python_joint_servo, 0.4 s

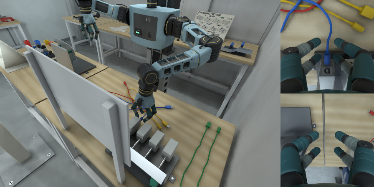R joints 114 56 -90 116 111 -102 -32, 397 -199 1069, 0 0 -100, -8 100 0, 29, tips 19 -23 131, 19 22 131, -19 23 131, -19 -23 131. L joints 85 60 -94 87 -94 79 121, 525 350 865, 5 1 -100, -7 100 0, 24, tips 18 21 131, 19 -20 131, -19 -20 131, -19 20 131. Torso joints 659. Base. Camera 872 618 1360, -59 -50 -64, -66 75 2
right.servo_j([1.983, 0.980, -1.567, 2.025, 1.930, -1.774, -0.566])
right.gripper.move(0.029)
right.move_thumb(0.019, -0.023, 0.131)
right.move_index(0.019, 0.022, 0.131)
right.move_middle(-0.019, 0.023, 0.131)
right.move_ring(-0.019, -0.023, 0.131)
left.servo_j([1.490, 1.047, -1.649, 1.515, -1.636, 1.375, 2.118])
left.gripper.move(0.024)
left.move_thumb(0.018, 0.021, 0.131)
left.move_index(0.019, -0.020, 0.131)
left.move_middle(-0.019, -0.020, 0.131)
left.move_ring(-0.019, 0.020, 0.131)
torso.move(0.659)
base.move(0.000, 0.000, 0.000)

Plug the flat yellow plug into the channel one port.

right.move_index(0.019, 0.023, 0.131)
right.move_middle(-0.019, 0.022, 0.131)
left.servo_j([1.493, 1.049, -1.647, 1.517, -1.635, 1.380, 2.118])
left.gripper.move(0.025)
left.move_index(0.019, -0.020, 0.130)
left.move_middle(-0.019, -0.021, 0.131)
left.move_ring(-0.019, 0.021, 0.131)
base.move(0.000, 0.000, -0.001)
